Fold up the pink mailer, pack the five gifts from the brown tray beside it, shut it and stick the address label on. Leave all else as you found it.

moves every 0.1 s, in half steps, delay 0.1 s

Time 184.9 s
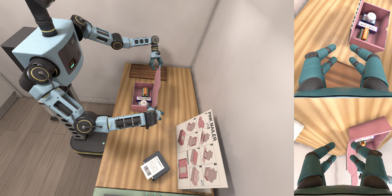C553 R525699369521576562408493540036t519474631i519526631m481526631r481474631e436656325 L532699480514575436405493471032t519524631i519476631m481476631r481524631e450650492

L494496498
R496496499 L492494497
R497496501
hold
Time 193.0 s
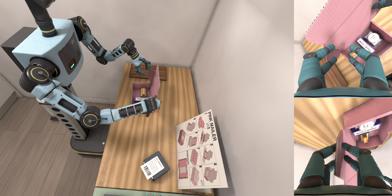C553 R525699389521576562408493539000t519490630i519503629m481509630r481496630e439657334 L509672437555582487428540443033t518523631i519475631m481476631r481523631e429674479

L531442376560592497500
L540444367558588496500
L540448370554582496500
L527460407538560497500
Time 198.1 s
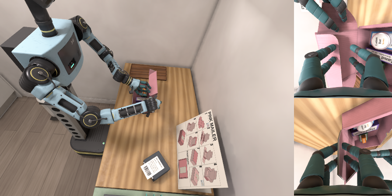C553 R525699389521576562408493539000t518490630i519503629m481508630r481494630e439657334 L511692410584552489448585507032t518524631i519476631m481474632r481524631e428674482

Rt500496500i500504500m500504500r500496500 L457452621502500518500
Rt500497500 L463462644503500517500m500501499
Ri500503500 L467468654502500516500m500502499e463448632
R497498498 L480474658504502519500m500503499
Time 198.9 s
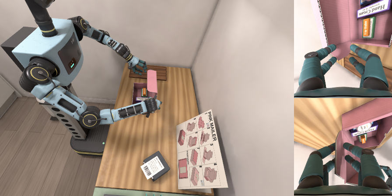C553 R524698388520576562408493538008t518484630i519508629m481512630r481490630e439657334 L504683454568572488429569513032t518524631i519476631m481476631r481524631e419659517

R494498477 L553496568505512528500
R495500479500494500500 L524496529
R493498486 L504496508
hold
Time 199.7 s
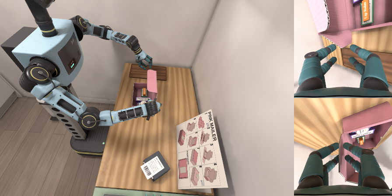C553 R524699384518576563406493534007t518485630i519508629m481512630r481490630e439656332 L513684466556582486420557520032t518524631i519476631m481476631r481524631e423651521

hold
L497498498
Rt500501500 L497498498
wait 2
R498498499499502497500t500497502i500499502m500497501r500503501 L512504511
R499498497499502494500 L524510521500502500500
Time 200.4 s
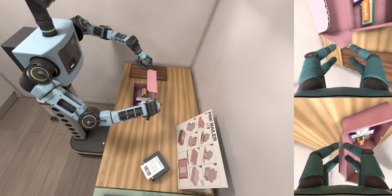C553 R524699384518576563406493534007t518485630i519508629m481512630r481490630e439656332 L513684466556582486421557520032t518524631i519476631m481476631r481524631e423651521

R499498497500502493500t500497501i500498502m500496501r500503501 L531524526
R500500500501502496500i500496500m500495500r500499500 L524536521500502500500
R498500499i500497500m500495500 L511548512
R494500501498506499500t500505499i500493497m500493497r500508497 L498550503
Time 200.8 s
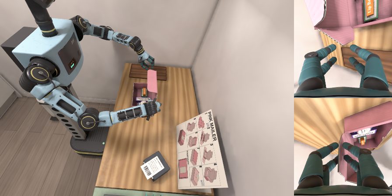C553 R524698384521575563407496535008t518482631i519506631m481508631r481491631e438657331 L517688469555582486420557521032t518524631i519476631m481476631r481524631e424651521

R474504506497534493500t500514495i500483490m500482490r500521490 L476540489
R450506517497566486500t500521491i500474482m500473482r500531481 L456524475
R432508529502592479500t500519490i500475481m500470479r500532479 L442512468
R428510538507604476500i500476483e375586507 L443508466
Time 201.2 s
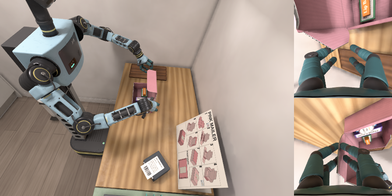C553 R519699386542575551421503561000t518487630i519500628m481506630r481493631e426665325 L512695467555582485421557521032t518524631i519476631m481476631r481524631e421654521

R439512548512610475500i500477483m500472480e383592565 L451510469
R452514552515612474500e391588622 L460512470
R465514556518614474500t500517492 L463516470i500500501
R472514556521612473500 L468516469i500500501
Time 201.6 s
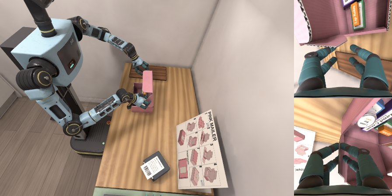C553 R512701391572565524464505593000t518487629i519500628m481505630r481492631e412676332 L506696462556582486421557521032t518524631i519476631m481476631r481524631e418654521

R475516544517586471500 L470520477499502497500i500500501
R475518526510550468500 L472522484497502493500
R476520510504520466500 L472526491497500491500
R476522503500504464500i500476483m500473482 L473526494498500489500
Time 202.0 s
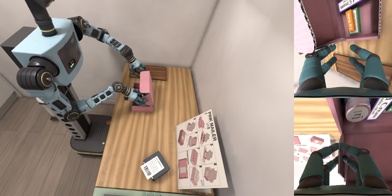C553 R508703396585552493509498600000t518487629i519500628m481505629r481492631e400682356 L501699459557581485422559520032t518524631i519476632m481476631r481524631e416656521

R477524501499500466500 L473528496498500489500
R479526503499500466500 L476530500498500489500
R481528504499500466500 L478532500496500488500i500500499
R482528502499498466500 L479530498496500488500
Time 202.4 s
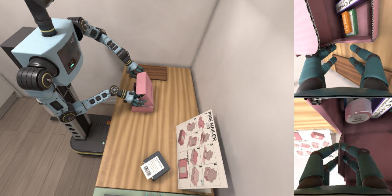C553 R505706396594534492510496599000t518487629i519500628m481505630r481492631e393683355 L497704459562576483426564519031t518524631i519477632m481476631r481524631e411656522

R486522503498498474500 L484522499
L489512498i500498500
R496506502500498493500
L498500499501500498500
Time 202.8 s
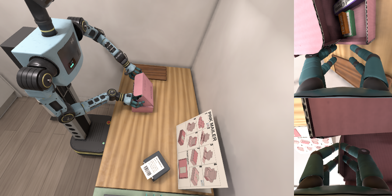C553 R504709396597522492509495599000t518487629i519500628m481504629r481492631e392683353 L495708459566573482429568518030t518524631i519478630m481476631r481524631e406657523

R497502501 Li500497501
Li500496501
hold
L495486507501498506500t500509500i500486500m500491500r500509500
L486458527505494518500i500485500
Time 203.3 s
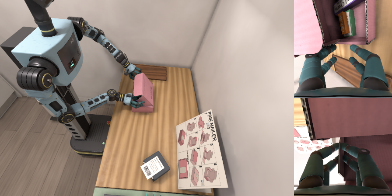C553 R504709396598521493509494599000t518487629i519500628m481504630r481492631e392683353 L495708459566573482429568519032t518524631i519476631m481476631r481524631e406657523

L481424538506486531500i500485500e533448530
R498502499496496499500 L488394525506476541500i500489499
R498502499493492500500 L497380498506468545500i500498500
R499502497493488500500t501517492m500474482r500533478 L505380465507466546500i500504500
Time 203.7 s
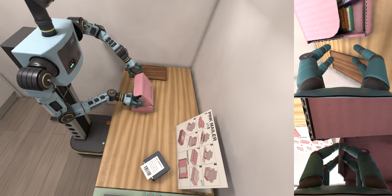C553 R503709396598521493508495600000t518487629i519500628m481504630r481492631e392683352 L493696464555583490418556513056t518533631i519461631m481467631r481533631e414652525

R499502494493488500500 L506396434508472542500i500506500
R499502494491488499500 L506430405505482532500i500505500
R499502494491490499500 L505464382504492522500
L505486368503498517500e593512384
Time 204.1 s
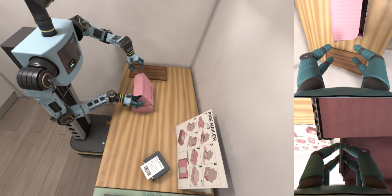C553 R503709396598521498502498600000t519489629i519501629m481504629r481491631e391683350 L494682456538593498407538501052t518533631i519465631m481467631r481533631e429657513

L506494364503500514500e589488398
L504498362501500513500e584470405
L508510382500500514500e570462422
L515534421499500516500e546470447
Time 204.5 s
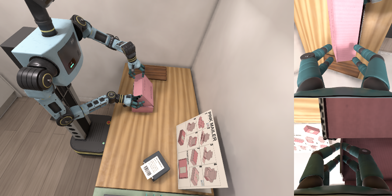C553 R503709396598521500500500600000t519489629i519502629m481504629r481491631e391683349 L495681431528596500404528501050t518533631i519466631m481467631r481533631e447655492

L520548463499500516500
L517540490
L507522500498500506500
Rt500514493i500473481r500533476
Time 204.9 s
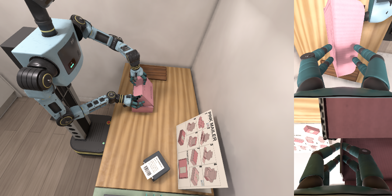C553 R503709396598521500500500600000t519489629i519502629m481504629r481491631e391683349 L498686424520598501402520500050t518533631i519467631m481467631r481533631e450653488

hold
hold
hold
hold
hold
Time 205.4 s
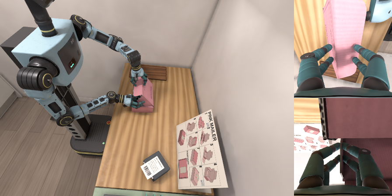C553 R503709396598521500500500600000t519489629i519502629m481504629r481491631e391683349 L498687424519598500402519500050t518533631i519467631m481467631r481533631e450653488

L501500498
hold
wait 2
Rt500512495i500476484m500478486r500530481 L498510499
R495500497497498501500t500505498i500490494m500490495r500513494 L496520499
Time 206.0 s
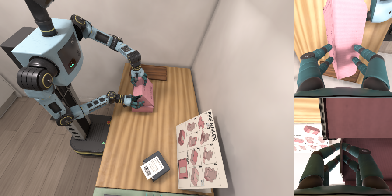C553 R503709396598521500500500600000t519489629i519502629m481504629r481491631e391683349 L498688424519598500402519500050t518533631i519467631m481467631r481533631e450653488

R473498496t500499500i500501500m500501500r500499500 L496520499
R447494496496496499500t500497500i500503500m500503500r500497500
R426490495t500496500i500504500m500504500r500496500
R416486496497496498500t500497500 L496500499
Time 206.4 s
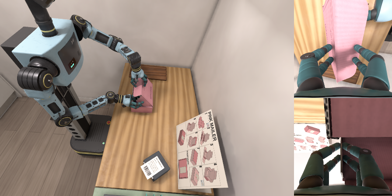C553 R501709396598521501499501600001t518487629i519505630m481506630r481488632e389683347 L498690424519598500402519500051t518533631i519467631m481467631r481533631e449654488

R416484496497496498500t500499500
R422484490496496499500t500501501i500508501m500507501r500496500 L497504501
R433480467493490500500t500500501i500509501m500507500 L493516500500500493500m500501500
R447474442488486499500t500499501i500508501m500507500 L486532500498500484500
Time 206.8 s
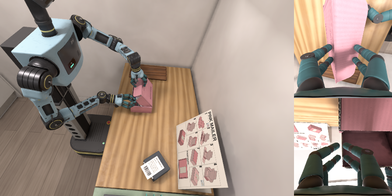C553 R487707395598521503496503600007t518485629i519508630m481510630r481486632e378681342 L498691424519598500402519500051t518533631i519466631m481466631r481533631e449654488

R467478446489486498500t500498501i500505501m500504500 L481548499500500476500
Rm500502501 L479556498499500473500
Rm500501501 L483556500499500473500m500502500
Rr500500499 L486552500498500474500
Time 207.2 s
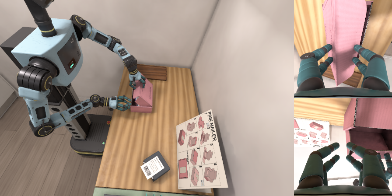C553 R480703387597521509489508599016t518484631i519516631m481516631r481483632e373677330 L496697424530595500405530500051t518533631i519466631m481466631r481533631e445657491

L490536500i500501500
L493520500500500490500
Lm500502500
Lt501500501
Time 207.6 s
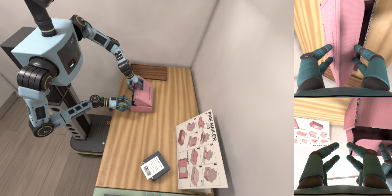C553 R480703387597521509489508599017t518484631i519517631m481517631r481483631e373677330 L494703424540592500408540500051t518533631i519466631m481466631r481533631e441660494

Lm500503500
hold
L500502500t500499500
hold
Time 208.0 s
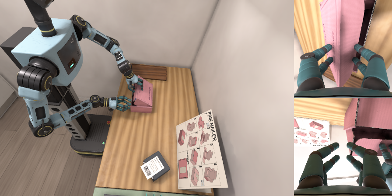C553 R480703387597521509489508599017t518484631i519517631m481517631r481483631e373677330 L494703424541591500409541500051t519534632i519467631m481467631r481533631e441660494

Li500502501
R500500500
hold
Lt500498500i500501500
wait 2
R501488498 L490516500500504493500
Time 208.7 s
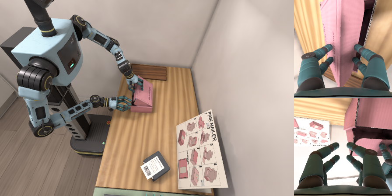C553 R480703387597521509489508599017t518484631i519517631m481517631r481483631e373677330 L494703424541591500409541500050t519533632i519467632m481467631r481533631e441660494

R504476498 L483530500500508486500t500498499
R508466496 L478540500498508484500
R508464496 L480540501i500501499
R509464494 L477530501501502513500
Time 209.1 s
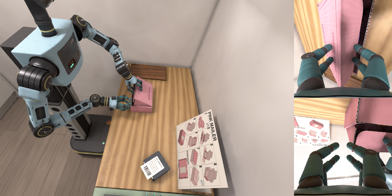C553 R481701387597521509489508599017t518484631i519517631m481517631r481483631e373677330 L493706424546589498411546503050t519533631i519467632m481467631r481533631e439662496

R509464494 L471516500502500533500e511496491
R509464494 L466506501502500550500m500502501
R509464494500500500500 L463500501503500556500t499500500
R506464495 L467510502502502554500t500501500i500503500
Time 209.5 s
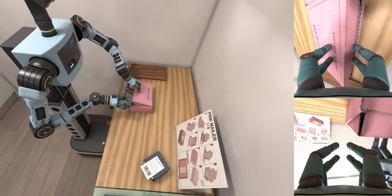C553 R483695386597521509489508599017t518484631i519517631m481517631r481483631e374677328 L489710424535594499406535504050t519532631i519466631m481466631r481533631e439662495

R506462495 L476522500502500547500
R508464496 L483532500500500539500m500503499
R508466496 L488530499501500527500m500504499
R505476496 L493520500500500517500i500499500
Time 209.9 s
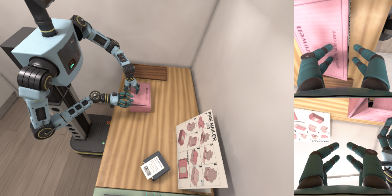C553 R484689385597521509489508599017t518484631i519517631m481517631r481483631e375677327 L484713424507600500400507504049t519532631i519468631m481465632r481533631e442662491

R501486498 Lm500505499
hold
L497498501
L499476502
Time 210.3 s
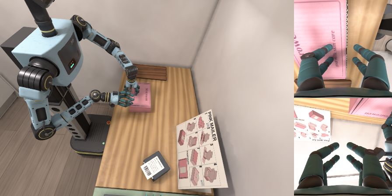C553 R485686384597521509489508599017t518484631i519517631m481517631r481483631e376677327 L483716424500600500400500504049t519532631i519467631m481468631r481533631e442662489

L499448502
L500426500m500498500
L500422500
L500444500
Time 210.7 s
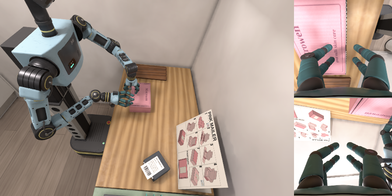C553 R485686384597521509489508599017t518484631i519517631m481517631r481483631e376677327 L483709424500600499400500504049t519533631i519467631m481470631r481533631e443661490

L499468502
Lm500499500
L497496501
hold
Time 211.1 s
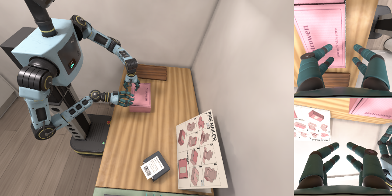C553 R485686384597521509489508599017t518484631i519517631m481517631r481483631e376677327 L483702425500600500400500504049t519533631i519467631m481468631r481533631e444659490

hold
B502499495
B509496481
B517492462
B523489447
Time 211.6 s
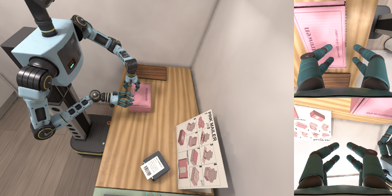C553 R485686382598521507491508599017t518484631i519517631m481517631r481483631e376677326 L484702422500600499400500506049t519533631i519467631m481468631r481533631e447659488

B526488442
B524489446
B518491459
B509495478
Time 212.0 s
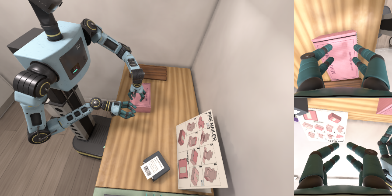C553 R490686359597522492506508599017t518484631i519517631m481517631r481483631e372677321 L495703399499600500402499521049t519533631i519467631m481468631r481533631e467659470

hold
hold
hold
hold
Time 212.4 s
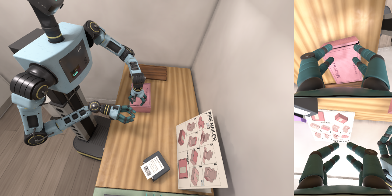C553 R489686354597521488510508599017t518484631i519517631m481517631r481483631e371677320 L495702394500600500403500525049t519533631i519467631m481468631r481533631e471659465

hold
hold
hold
hold
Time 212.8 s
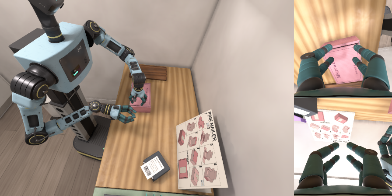C553 R490686354597521488510508599017t518484631i519517631m481517631r481483631e371677320 L496702393500600500403500525049t519533631i519467631m481468631r481533631e472659465

hold
hold
hold
R500480468484490506500t500493500i500507500m500506500r500494500 L503498541500488500500t500495500i500505500m500505500r500495500
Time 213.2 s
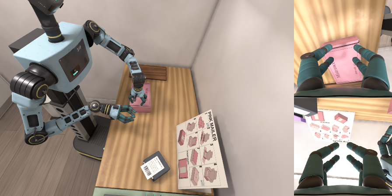C553 R489686354597521488510508599017t518484631i519517631m481517631r481483631e371677320 L495702394500600500403500525049t519533631i519467631m481468631r481533631e472659465

R500466437466478511500 L506496584500476500500
R502486397444462518500 L511494619500464500500r500495500
R506522371430454520500i500502500 L512494629500462500500i500503500
R508552350422446519500 L510494630502460501500t500495500i500508499m500508499r500492499
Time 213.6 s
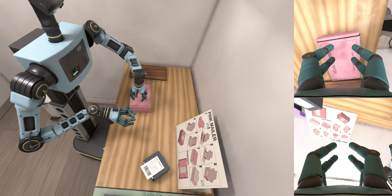C553 R490683346597525495499523597029t518477631i519522631m481522631r481478631e372671307 L496702404500600499401500515041t519528631i519471631m481472631r481529631e469659475

R507564340419444515500 L512496632502462501500t500499500i500503500m500502500r500497500
R505566339421440506500 L512496632502460501500t500495500i500507499m500507499r500492499
R504566341422436500500 L515494631503460499500t500502501i500497501m500497501r500502501
R505568344425432493500 L522494628503456499500
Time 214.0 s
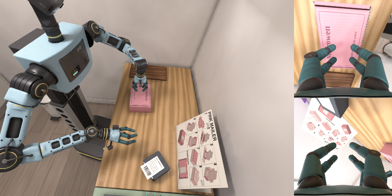C553 R492693322593534512468561572030t518477631i519523631m481523631r481477631e375649285 L499701425500600499400500492033t519525631i519476631m481476630r481524631e462655493

R503572342426432488500 L536494621502448501500
R500578340429434480500e536588551 L562496600502438501500t500501500i500498500e487464537
R500578347433436474500e581584548 L584498576502430501500r500501500
R511572381448446470500e614564542 L569500547503446499500
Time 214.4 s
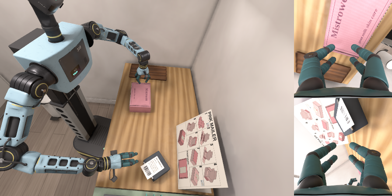C553 R493706292586537534455588517030t518477631i519523631m481523631r481477631e379658290 L506700447500600500409500460038t519527631i519473631m481473631r481526631e456647505

R524564422463458470500 L541500521
R534556453474468475500 L513498509501490498500
R529536479481480482500
R517518492490490490500 L496498502
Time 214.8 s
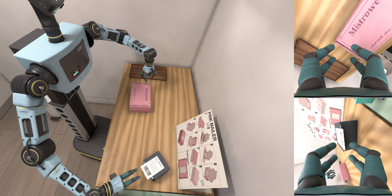C553 R496716279583532546469595490030t518477631i519523631m481523631r481477631e396663295 L513700451500600500418500443038t519527631i519473631m481473631r481527631e458647504

hold
hold
R497500501499500502500
hold
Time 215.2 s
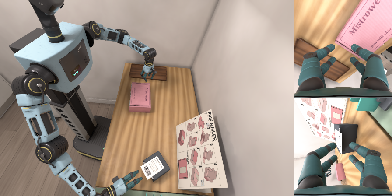C553 R499718278582530549474595484030t518477631i519523631m481523631r481477631e406662297 L513700451500600500418500443038t519527631i519473631m481473631r481527631e457647504

R504500505
R515504513
R528506519
R535508524
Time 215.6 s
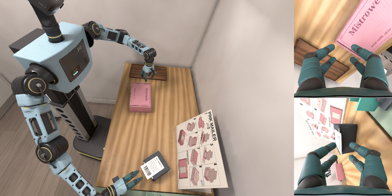C553 R500718278581531549473595484030t518477631i519523631m481523631r481477631e407662297 L513700451500600500418500443038t519527631i519473631m481473631r481527631e458647504

R538506526500498500500
R538504526
R533500523
R520500516
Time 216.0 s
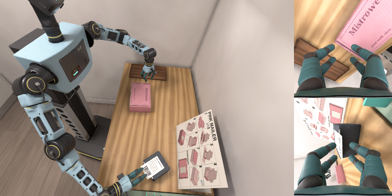C553 R506720282581531550474595484030t518477631i519523631m481523631r481477631e416660300 L513700451500600500418500443038t519527631i519473631m481473631r481527631e458647504

R509498508
hold
hold
hold
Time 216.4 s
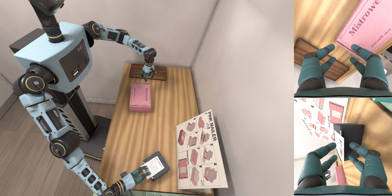C553 R509720284581531550474595484030t518477631i519523631m481523631r481477631e420659301 L513700451500600500418500443038t519527631i519473631m481473631r481527631e458647504

hold
hold
hold
R496496502
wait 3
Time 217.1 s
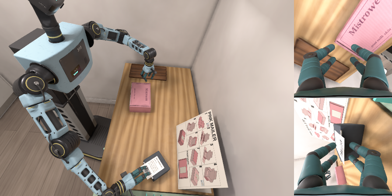C553 R509720284581531550474595484030t518477631i519523631m481523631r481477631e419659301 L513700451500600500418500443038t519527631i519473631m481473631r481527631e458647504

hold
Rt500504500i500495500m500494500r500504500
R494498501
R496498502t500504500i500495500r500504500
Rt500504500i500495500m500494500r500504500
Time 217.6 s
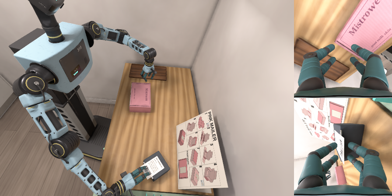C553 R508720284581531550473595484023t518480631i519519631m481518631r481480631e419659301 L513700451500600500418500443038t519527631i519473631m481473631r481527631e458647504

R499496502t500504500i500495500m500494500r500504500
Rt500504500i500495500r500504500
Rt500504500i500495500m500494500r500504500
Rt500504500i500495500m500494500r500504500
